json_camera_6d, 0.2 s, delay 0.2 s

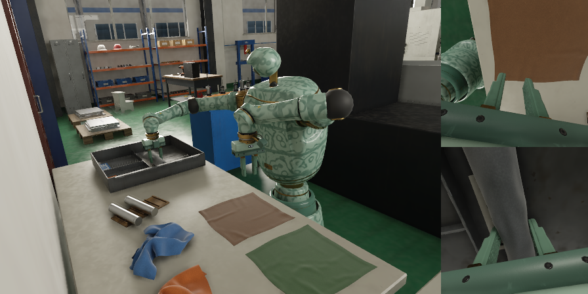R -346 66 1561, 7 94 33, 83 -23 50, 45. L 105 91 1066, 7 94 33, -95 16 -25, 30. Base. Camera 570, -7 -94 -32
{"right": {"position": [-0.346, 0.066, 1.561], "rotation": [-0.547, -0.240, 0.802, 0.834, -0.232, 0.500], "gripper": 0.045}, "left": {"position": [0.105, 0.091, 1.066], "rotation": [0.289, 0.293, -0.911, -0.955, 0.158, -0.252], "gripper": 0.030}, "base": [0.000, 0.000, 0.000]}

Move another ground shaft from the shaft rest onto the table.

{"right": {"position": [-0.346, 0.066, 1.561], "rotation": [-0.548, -0.241, 0.801, 0.834, -0.232, 0.501], "gripper": 0.059}, "left": {"position": [0.105, 0.091, 1.066], "rotation": [0.289, 0.293, -0.911, -0.955, 0.158, -0.252], "gripper": 0.030}, "base": [0.000, 0.000, 0.000]}
